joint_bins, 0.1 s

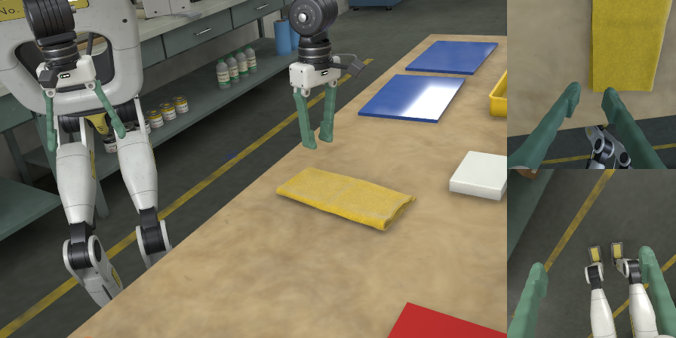R joints 139 -8 -96 100 -79 15 -162, 428 71 963, 0 0 -100, 0 -100 0, 124. L joints -8 127 11 106 -46 19 -21, 509 531 900, 3 -5 -100, 48 -87 6, 31. Torso joints 383. Camera 1435 287 1349, -88 10 -47, 18 98 -13

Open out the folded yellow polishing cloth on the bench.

128 128 128 127 128 128 127 255 119 130 133 126 130 126 139 63 128
